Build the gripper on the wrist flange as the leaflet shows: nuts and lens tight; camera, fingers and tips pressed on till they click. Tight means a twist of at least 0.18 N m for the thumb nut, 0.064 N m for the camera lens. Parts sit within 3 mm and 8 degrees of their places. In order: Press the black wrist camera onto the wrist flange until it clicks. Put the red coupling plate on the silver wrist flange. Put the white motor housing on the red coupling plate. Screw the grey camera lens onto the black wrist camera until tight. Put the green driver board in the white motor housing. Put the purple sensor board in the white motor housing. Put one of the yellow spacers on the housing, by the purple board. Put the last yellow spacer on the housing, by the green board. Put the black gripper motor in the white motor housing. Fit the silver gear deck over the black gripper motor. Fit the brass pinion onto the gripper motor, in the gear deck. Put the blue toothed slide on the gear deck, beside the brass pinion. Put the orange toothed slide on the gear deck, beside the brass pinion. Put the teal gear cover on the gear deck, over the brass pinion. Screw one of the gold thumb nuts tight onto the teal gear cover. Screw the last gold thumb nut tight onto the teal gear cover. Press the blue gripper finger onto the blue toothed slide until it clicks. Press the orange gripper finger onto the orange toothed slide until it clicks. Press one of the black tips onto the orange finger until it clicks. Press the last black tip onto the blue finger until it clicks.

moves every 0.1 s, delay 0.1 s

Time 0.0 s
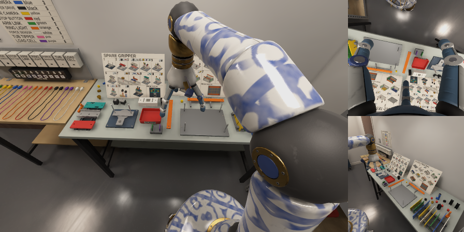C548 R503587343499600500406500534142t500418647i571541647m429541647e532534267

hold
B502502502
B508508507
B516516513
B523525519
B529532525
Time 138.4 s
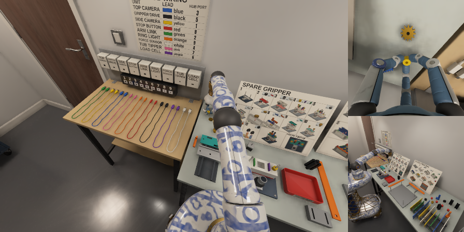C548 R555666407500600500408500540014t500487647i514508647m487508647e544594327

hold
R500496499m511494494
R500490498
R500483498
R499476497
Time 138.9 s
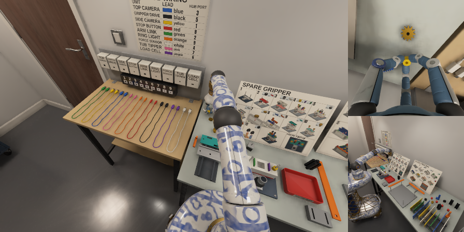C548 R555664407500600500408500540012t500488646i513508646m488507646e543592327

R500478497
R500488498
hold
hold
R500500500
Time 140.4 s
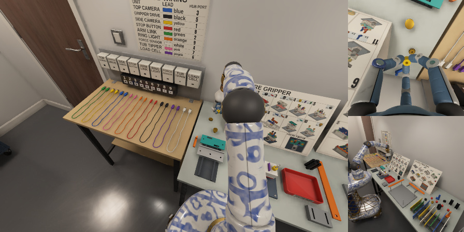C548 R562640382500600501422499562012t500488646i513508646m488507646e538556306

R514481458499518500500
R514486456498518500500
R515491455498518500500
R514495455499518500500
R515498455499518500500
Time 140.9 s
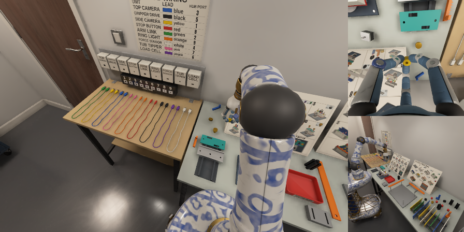C548 R569633360500600500444500583012t500488646i513508646m488507646e539544291

R515499454499518500500
R515499454499517500500
R515499454499518500500
R516500454499516500500
R516501452499513500500t500508497m512496494
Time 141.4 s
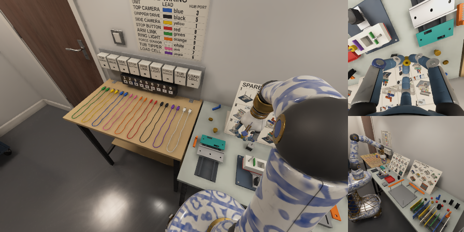C548 R577633335500600501474499597012t500488646i513508646m488507646e542535272

R514503455498510500500
R512508464
R508509477499502500500
R504504490
hold
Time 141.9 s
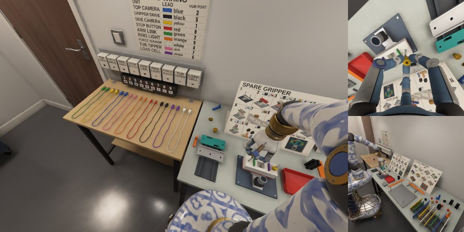C548 R582636317499600500485500599012t500488647i513507646m488508646e546531257

hold
R500500500
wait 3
R501503500m511494494
R502505501
R502506501
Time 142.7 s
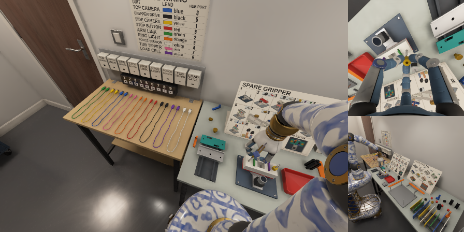C548 R583637317499600500485500599012t500488647i513507646m488508646e546531258

R501505500
R500503500
hold
R500501500
hold
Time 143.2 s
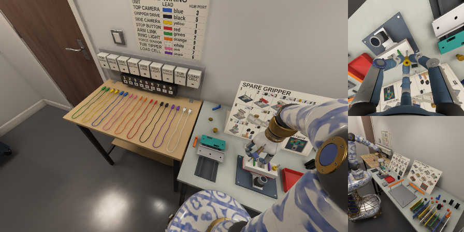C548 R583639317499600499485500599012t500488647i513507646m488507646e546532260

hold
hold
R500502500
R500505500
R500506500
R500505500
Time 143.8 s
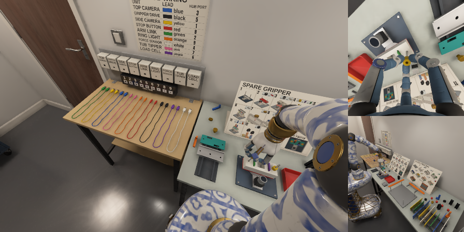C548 R583640317499600500485500599012t500488647i513507646m488507646e546532261

R500503500
hold
hold
hold
R500511500
R500521500
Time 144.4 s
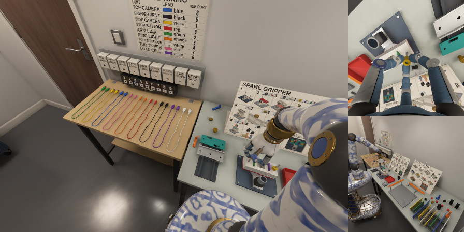C548 R583642317499600500485500599012t500488647i513507646m488507646e546532262

R500519500e495505519
R500512500e495504513
R500505500500500500500e499502506
hold
R500500500
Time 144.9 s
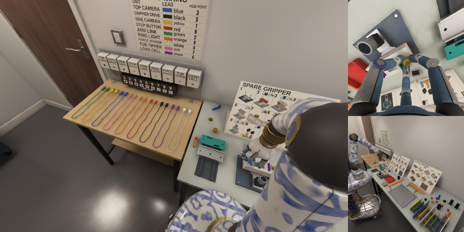C548 R583650317499600499486501599012t500488647i513508646m488507646e544534269

hold
hold
Rt501506497i490495495m508496496
Rt500502499i497498499m503499499
Rt500499500i501500500m499500500
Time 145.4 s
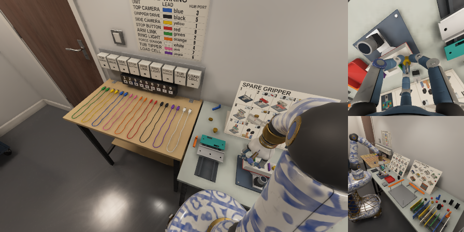C548 R583650317499600499486501599012t500488647i513508646m488507646e544534269

Rt500499500i501501500m499501500
Rt500498500i501501500m499501500
Rt500498500i502501500m498501500
Rt500496500i503502500m496502500
Rm496502500
Ri500500499m498501500
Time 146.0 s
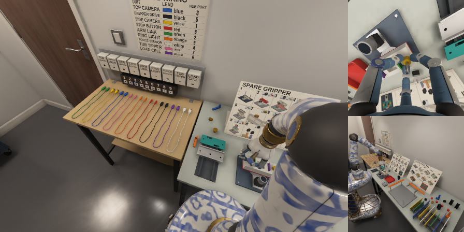C548 R583650317499600499486501599019t500484647i517509647m485509647e544534269

Rm499501500
R500499500i499499500
R500495500
R500490499
R500483499t500499500m500499500
R500477500
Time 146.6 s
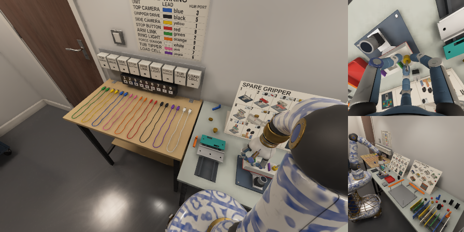C548 R583648317499600499486501599022t500482647i517509647m483511647e544533267

R500474500t500499500
R500476500
R500486500
R500495500
hold
